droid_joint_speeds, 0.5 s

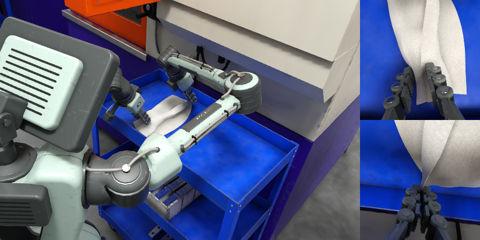R joints 113 51 -119 91 71 -80 -86, 664 -407 780, 33 -44 -84, 80 60 0, 2. L joints 77 -2 -75 92 51 -85 52, 538 -228 770, 43 -33 -84, -60 -80 1, 21. Torso joints 203. Camera -370 -254 1450, 80 -9 -60, -4 -99 10

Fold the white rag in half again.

[0.15, 0.10, 0.08, 0.16, 0.04, -0.06, -0.26, 1.00, 0.09, -0.03, 0.10, -0.01, 0.12, -0.07, -0.12, 0.71, 0.000]
